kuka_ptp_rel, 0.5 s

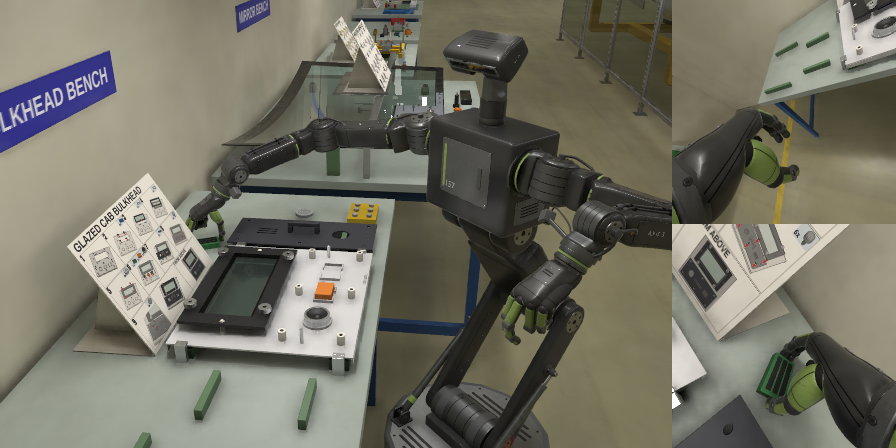R joints 72 64 -83 62 76 -42 19, 580 -541 22, 0 0 -100, 96 -26 0, 68, tips 15 5 124, 24 87 125, 7 87 125, -10 40 66, -22 39 60. L joints 103 102 -88 115 92 -67 3, 376 453 197, 0 0 -100, -98 18 0, 44, tips 15 -17 124, 23 -76 126, 6 -76 125, -10 -40 66, -22 -39 59. Torso joints 428. Base. Camera 1151 1029 846, -49 -76 -43, -83 55 -1

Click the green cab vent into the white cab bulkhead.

R: GRIP(50.3)
R: SET_thumb({thumb_x 1.2, thumb_y 19.9, thumb_z -2.0})
R: SET_index({index_x -0.9, index_y -6.8, index_z -0.8})
R: SET_middle({middle_x -0.9, middle_y -7.0, middle_z -1.9})
R: SET_ring({ring_x 0.0, ring_y -0.1, ring_z -2.6})
R: SET_little({little_x 0.9, little_y -0.2, little_z -3.0})
L: GRIP(44.5)
